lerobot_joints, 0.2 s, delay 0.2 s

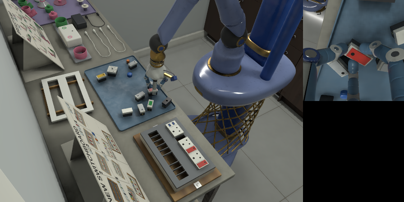R joints 5 23 -5 129 4 28 -9, 407 -60 41, 0 0 -100, 100 -9 0, 22, tips 0 -18 146, 17 10 146, -17 9 146. Torso joints 523. Base. Camera 891 677 927, -36 -57 -74, -87 49 5
{"j1.pos": 5.3, "j2.pos": 23.1, "j3.pos": -5.1, "j4.pos": 128.5, "j5.pos": 4.0, "j6.pos": 28.3, "j7.pos": -8.5, "grip.pos": 16, "thumb_x.pos": 0.0, "thumb_y.pos": -18.5, "thumb_z.pos": 146.0, "index_x.pos": 17.1, "index_y.pos": 9.7, "index_z.pos": 146.0, "middle_x.pos": -16.8, "middle_y.pos": 9.4, "middle_z.pos": 145.9, "t1.pos": 523.3, "forward.pos": 0.0, "left.pos": 0.0, "turn_left.pos": 0.0}

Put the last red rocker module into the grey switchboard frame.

{"j1.pos": 5.3, "j2.pos": 23.1, "j3.pos": -5.1, "j4.pos": 128.5, "j5.pos": 4.0, "j6.pos": 28.3, "j7.pos": -8.5, "grip.pos": 17, "thumb_x.pos": 0.0, "thumb_y.pos": -19.8, "thumb_z.pos": 145.9, "index_x.pos": 18.2, "index_y.pos": 10.2, "index_z.pos": 146.0, "middle_x.pos": -18.0, "middle_y.pos": 9.9, "middle_z.pos": 145.9, "t1.pos": 523.3, "forward.pos": 0.0, "left.pos": 0.0, "turn_left.pos": 0.0}
